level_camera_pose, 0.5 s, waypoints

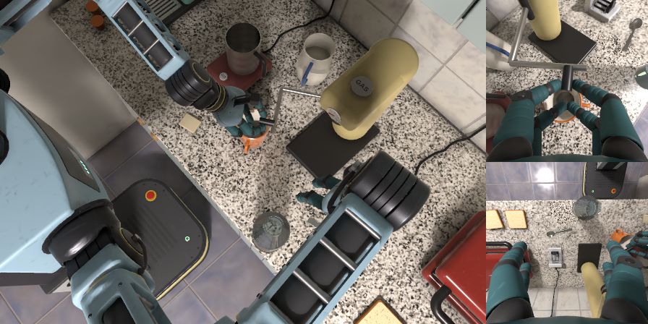R 150 638 88, 0 100 0, -67 0 74, 112, tips 19 -66 131, 19 66 131, -19 66 131, -19 -66 131. L 22 845 342, 59 81 -3, -13 6 -99, 12, tips 19 14 130, 19 -14 131, -19 -7 128, -19 7 128. Camera 986, -1 96 28, 100 1 0
R538660272500600500433500574112t500500500i500500500m500500500r500500500 L506711336559581497487506401012t500500500i500500500m500500500r500500500

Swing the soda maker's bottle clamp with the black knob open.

L503711352551586505461528413000t500496499i500509496m500502499r500499500
